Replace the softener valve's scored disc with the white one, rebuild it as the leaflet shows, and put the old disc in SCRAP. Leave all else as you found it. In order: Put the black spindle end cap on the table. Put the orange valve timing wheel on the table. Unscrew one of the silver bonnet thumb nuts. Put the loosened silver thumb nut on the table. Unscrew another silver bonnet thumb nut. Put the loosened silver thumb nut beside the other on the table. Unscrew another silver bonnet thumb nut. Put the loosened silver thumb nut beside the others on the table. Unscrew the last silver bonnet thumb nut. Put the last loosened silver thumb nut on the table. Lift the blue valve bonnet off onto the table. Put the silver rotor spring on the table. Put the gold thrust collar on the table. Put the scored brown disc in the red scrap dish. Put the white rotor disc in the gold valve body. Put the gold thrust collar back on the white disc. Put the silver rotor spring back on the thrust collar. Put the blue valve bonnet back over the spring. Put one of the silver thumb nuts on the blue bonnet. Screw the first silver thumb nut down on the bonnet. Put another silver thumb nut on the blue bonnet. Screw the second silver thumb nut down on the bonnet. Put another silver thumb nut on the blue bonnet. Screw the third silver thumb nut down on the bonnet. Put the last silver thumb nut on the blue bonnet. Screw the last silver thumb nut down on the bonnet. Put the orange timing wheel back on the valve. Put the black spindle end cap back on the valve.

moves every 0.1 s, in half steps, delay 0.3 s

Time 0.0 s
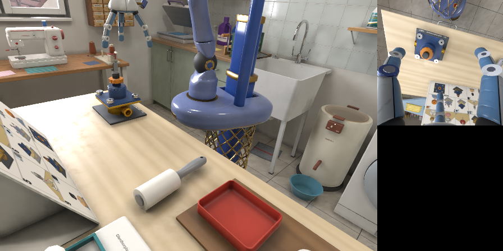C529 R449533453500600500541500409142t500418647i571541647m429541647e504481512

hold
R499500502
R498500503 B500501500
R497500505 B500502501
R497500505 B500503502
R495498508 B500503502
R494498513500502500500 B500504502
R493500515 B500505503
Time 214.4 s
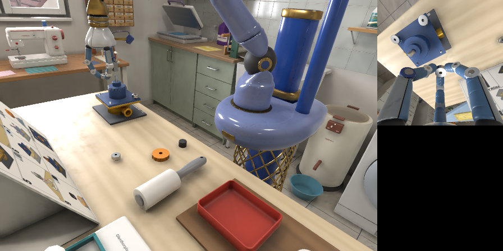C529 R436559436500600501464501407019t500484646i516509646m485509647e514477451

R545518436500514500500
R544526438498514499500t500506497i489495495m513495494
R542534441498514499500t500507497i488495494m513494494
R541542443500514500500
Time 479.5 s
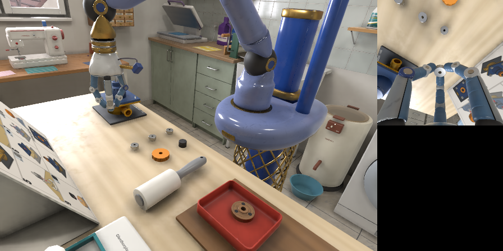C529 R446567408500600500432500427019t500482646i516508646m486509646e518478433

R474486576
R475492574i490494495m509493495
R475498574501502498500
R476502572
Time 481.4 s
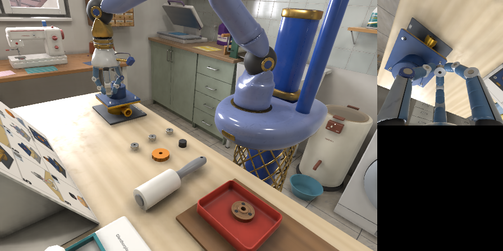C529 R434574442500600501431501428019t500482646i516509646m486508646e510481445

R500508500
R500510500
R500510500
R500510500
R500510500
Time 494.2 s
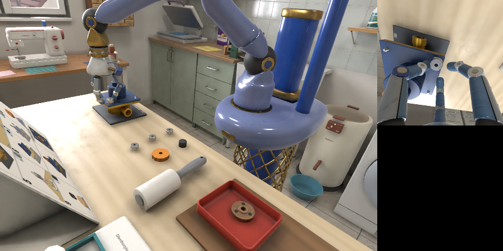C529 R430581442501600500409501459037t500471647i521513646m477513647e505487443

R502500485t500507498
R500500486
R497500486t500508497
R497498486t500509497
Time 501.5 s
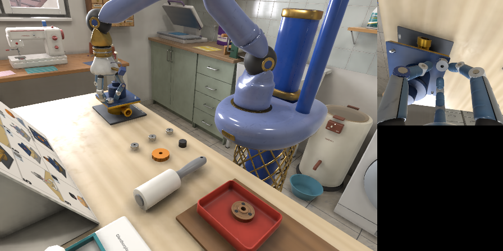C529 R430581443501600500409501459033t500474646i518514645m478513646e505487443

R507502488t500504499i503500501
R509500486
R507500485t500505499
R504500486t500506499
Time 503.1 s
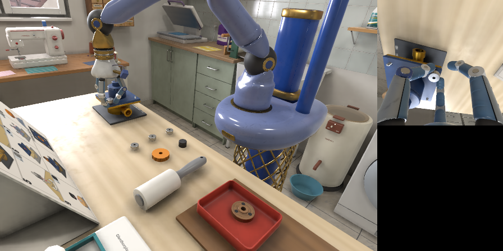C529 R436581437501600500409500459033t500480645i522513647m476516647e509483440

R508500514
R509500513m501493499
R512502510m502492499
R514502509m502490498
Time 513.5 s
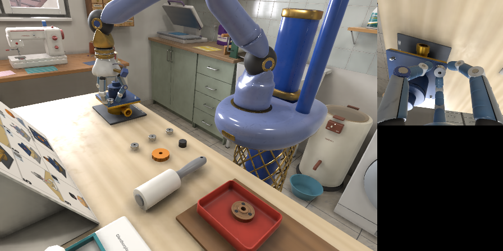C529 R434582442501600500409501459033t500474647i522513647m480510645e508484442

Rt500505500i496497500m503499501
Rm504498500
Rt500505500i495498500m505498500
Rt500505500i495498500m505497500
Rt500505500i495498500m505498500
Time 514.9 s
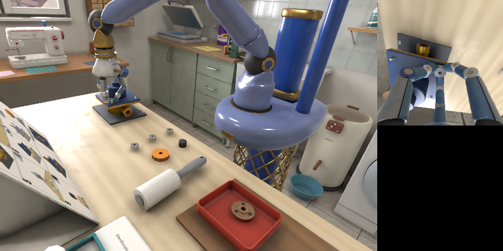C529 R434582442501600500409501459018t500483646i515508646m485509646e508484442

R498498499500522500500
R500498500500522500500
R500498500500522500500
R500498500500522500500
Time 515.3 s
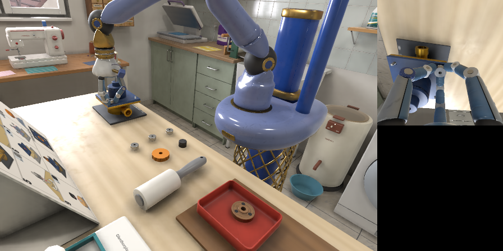C529 R434582442501600500403501476018t500483646i515508646m485509646e508484441

R500498500500522500500
R501498498500522500500
R501498498500516500500
hold
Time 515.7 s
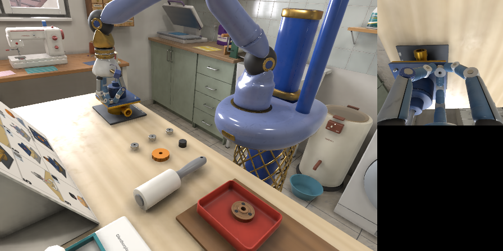C529 R434582442501600500400501490018t500483646i515508646m485509646e508485440

hold
hold
hold
Rt500508496i488495494m511493494
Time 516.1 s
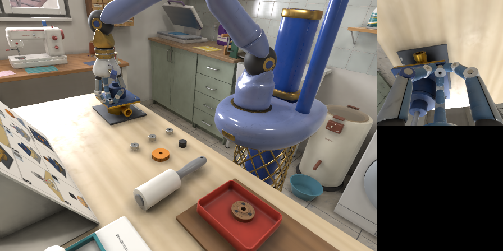C529 R434582442501600500400501499019t500483646i515508646m484509646e508485440

Rt500501499i498499499m502499499
Rt500499500i501500500m499500500
Rt500499500i501501500m499501500
R500500500t500498500i502501500m499501500
Rt500498500i502501500m499501500
Rt500496500i503502500m497502500
Rt500497500
Ri502501500
Rt500499500i501501500
R500500500500482500500i501501500
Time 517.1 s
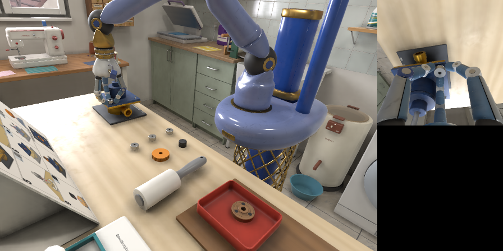C529 R434582441501600500400501499028t500478646i519510647m481511647e508485440

R500498500500440500500t500499500
R500498500499404502500
R501498503499392502500
R500498500500406500500
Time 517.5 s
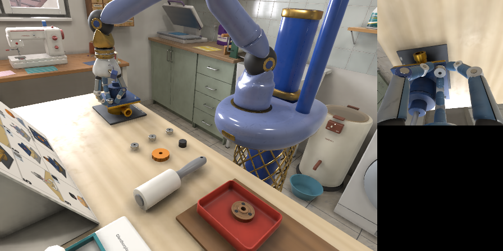C529 R434582441501600500401501488031t500477646i520511647m479512647e508484441

R500498500500448500500
R500500500500484500500
R500500500
hold
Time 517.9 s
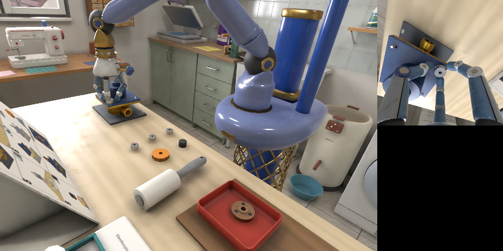C529 R434581441501600500431501427032t500476646i521512647m479512647e507483446

Rt500504500i496498500m505497499
hold
Rt500504500i496498500m505497500
Rt500504500i495497500m504498500
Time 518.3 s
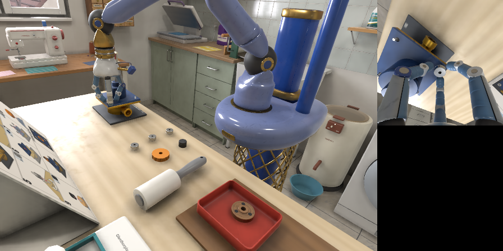C529 R434581441501600500433501426032t500476646i521512647m479512647e507483446

Rt500504500m499500500
Rt500499500i495497500
Rt500504498i494497497m508495497
Rt500509496i488493493m515491493
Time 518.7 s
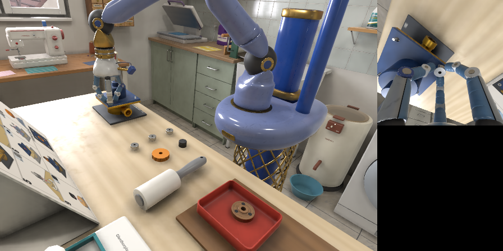C529 R434581442501600500433501426022t500481647i516509647m484510647e507483446

R499500502500504500500i489494493
R500500500500512500500t500510495i488493492m514492492e502500489
R502500501500518500500
R502500501500522500500i487494493m513491493
R500498500500522500500m512490493
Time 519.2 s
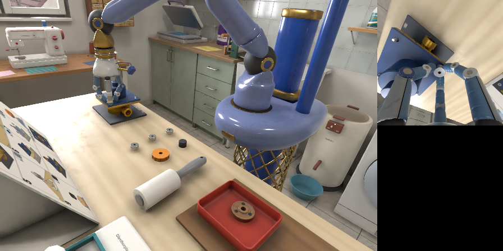C529 R434581441501600500432500427019t500482646i515508646m485509647e507484445

R500498500500522500500t500510496i486494493m513489493
R500500500500522500500t500511495i485494492m514488492
R500500500500524500500
R500500500500522500500
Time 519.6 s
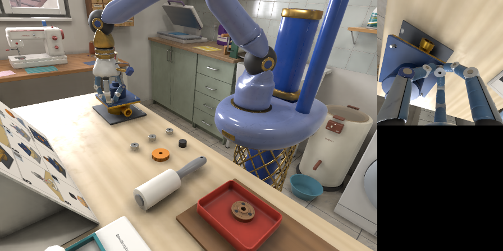C529 R434582441501600500421501439019t500482646i515508646m485510646e508484443

R500500500500522500500
R500500500500522500500t500512495i484494492m514488491
R502500501500524500500m515487491
R502500501500522500500t500514493i482493490m516486489
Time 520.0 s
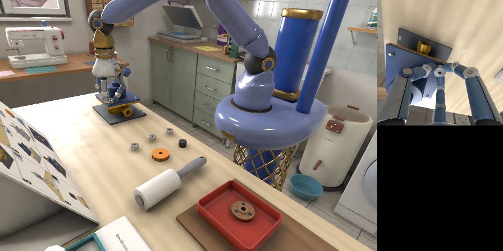C529 R434582442501600500412501453019t500482646i515508646m486510646e508484442

R500500500500522500500i481492490m517486489
R500500500500522500500m517485489
R500500500500522500500
R500500500500520500500
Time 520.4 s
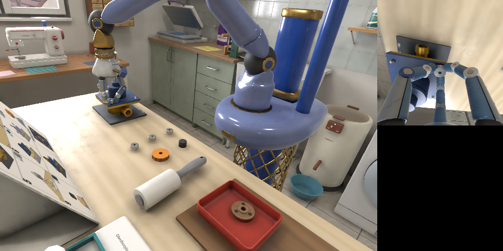C529 R434582442501600500405501468018t500483646i515508646m485510646e508484441

R500500500500516500500
R500500500500510500500i480494490m516485489
R500500500500508500500
R500500500500508500500
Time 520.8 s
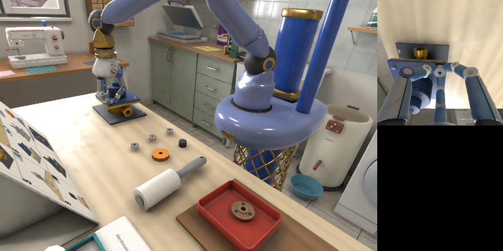C529 R434582442500600500402500483018t500482646i515507646m486510646e508484440

R500500500500508500500
R500500500500508500500
R500500500500508500500i479495489m516484489
R500500500500508500500
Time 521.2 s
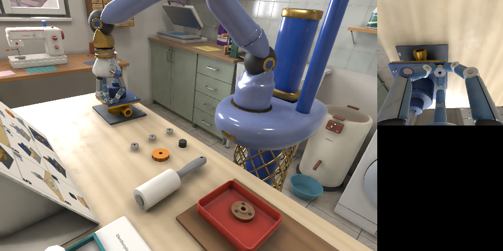C529 R434582442500600500401500489018t500483646i515507646m486510646e508484440

R500498500500508500500
R500498500500508500500
R500500500500508500500
R502500501500508500500
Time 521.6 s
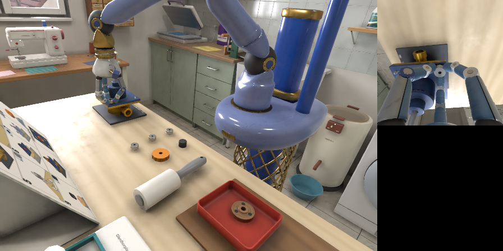C529 R434582442500600500400500494018t500483646i515507646m485509646e508484439

hold
R500498500
Rt500513494i478496489m518488489
hold
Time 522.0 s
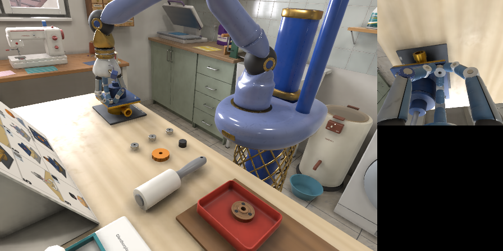C529 R434582442500600500400500499018t500483645i515507646m484507646e508484439

R500500500500500500500
hold
hold
Rm519489489
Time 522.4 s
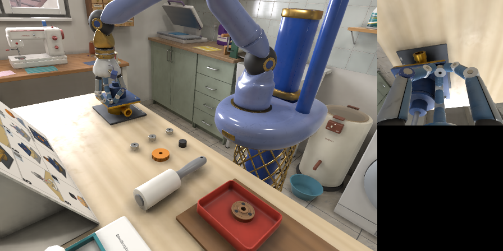C529 R434582442500600500400500499018t500483645i515508646m484507646e508484439

hold
Ri480493490m518490490
Rt500506498i490498496m509495496
Rt500499500i499500500m500499500
Ri500501500m499500500
R500500500t500499500i501501500m498500500
Rt500498499i501502499m498501499
Rt500497499i502502499m497501499
Rt500493500i506504500m495504500
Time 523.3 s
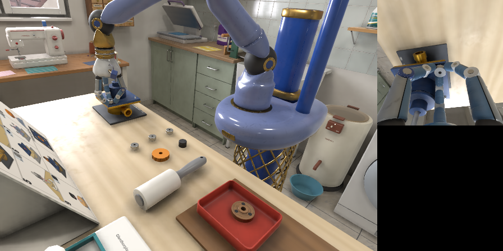C529 R434582442500600500400500499023t500481646i517509647m482508647e508484439

Rt500495501i505503500
Rm498504500
Ri501501500m499502500
hold
hold
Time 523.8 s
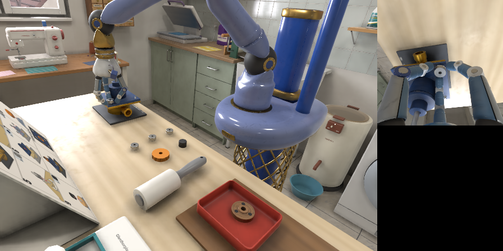C529 R434582442501600500400501499034t500475646i522512646m478511646e508484439

R500496500
R500490500
R500480500
R501472498t500499500
R501464498
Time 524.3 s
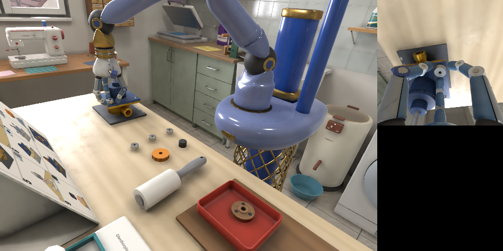C529 R434581442500600500400500499035t500475646i522512646m477513646e508484439

R503458499
R515456491
R528460478
R541476469500498500500
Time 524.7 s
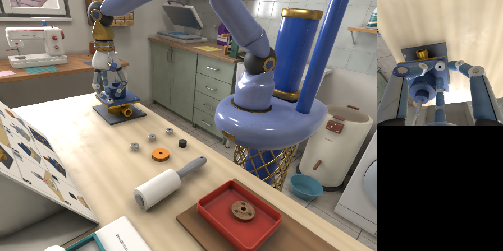C529 R435574442500600500400500499036t500474646i522512646m477513646e511482440

R549494464500494500500
R552502462501482498500
R553502460501470498500
R553504460500462500500
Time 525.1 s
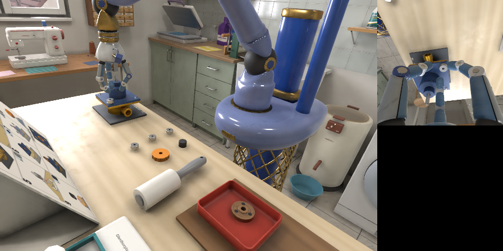C529 R442568436500600500400500497036t500474646i522512646m477513646e519476438

R553508460498460499500
R553514460499462497500
R551518461501462498500
R548520462500462500500
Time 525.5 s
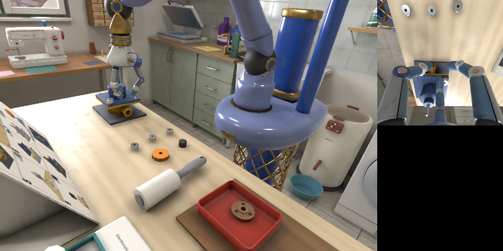C529 R454569427500600500404500471036t500474646i522512646m477513646e527471438

R549524464500462500500
R549530464500462500500
R546534465501460498500
R543538470499462497500
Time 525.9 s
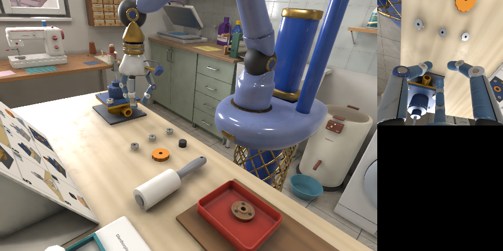C529 R465574419500600500416500446036t500474646i522512646m477513646e532468438

R539540472498464499500
R529542480500472500500
R519542488500480500500
R508538495
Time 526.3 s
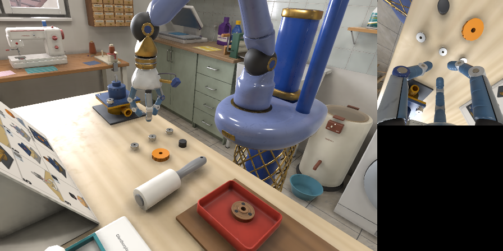C529 R474582412500600500435500424036t500474646i522512646m477513646e532468436

R503530499
R500518500500500500500
R498510499
hold
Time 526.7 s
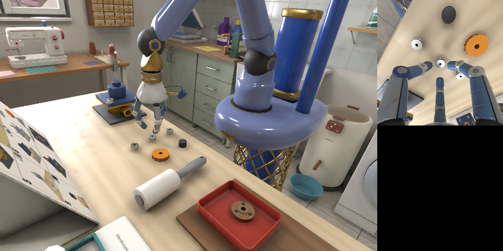C529 R476590410500600500442501419036t500474646i522512646m477513646e529470434

R500502500
hold
hold
hold
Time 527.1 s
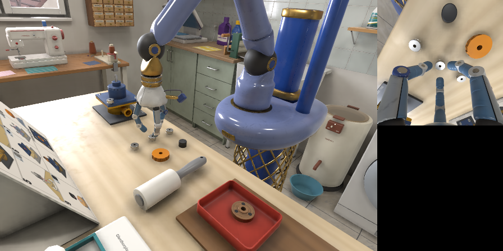C529 R476592410500600501442501419036t500474646i522512646m477513646e528471433

R500504500
R500508500
R499514502
R499516502
R500518500
R500518500
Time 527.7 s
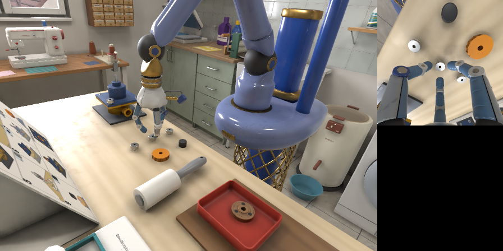C529 R476593410500600501442501419036t500474646i522512646m477513646e527472433

R500516500
R500510500
R500504500
hold
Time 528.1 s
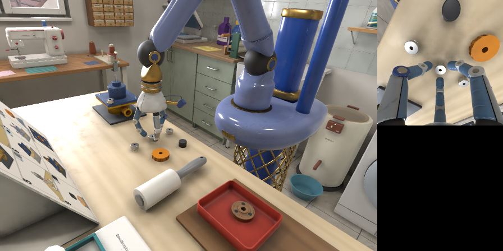C529 R476597410500600501442501419036t500474646i522512646m477513646e525474431

R500500500
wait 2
Rt500504500i496498500m504498500
hold
Rt500504500m504498500
Rt500504500i496498500m504498500
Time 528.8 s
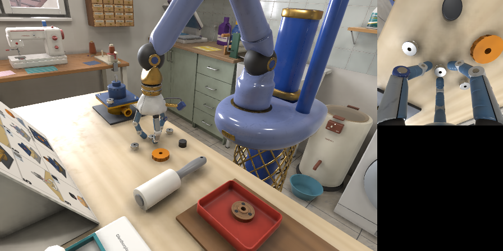C529 R476598410500600501442501419036t500474646i522512646m478513646e525474431

Rt500504500i496498500m504498500
Rt500504500m504498500
Rt500504500i496498500m504498500
Rt500501500i498499499m502499499
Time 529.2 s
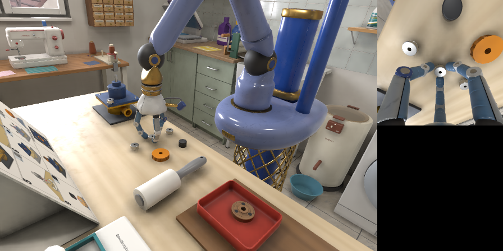C529 R476598410500600501442501419025t500479646i518510646m482510646e525474431

Rt500505498i492496496m508495496
Rt500510495i487492492m513492492
Rt500511494i485492492m515492492
hold
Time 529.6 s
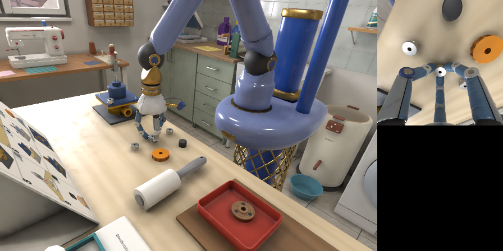C529 R476598410500600501442501419021t500481647i516509646m484509647e525474431

hold
R500496500i487491493
R500490500
R500480500
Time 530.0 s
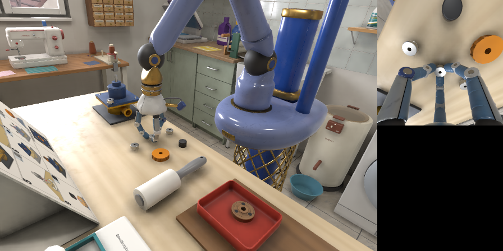C529 R476598410500600501442501419019t500482646i515509646m485508646e525474431

R500472500
R501464498
R500454500
R496446507
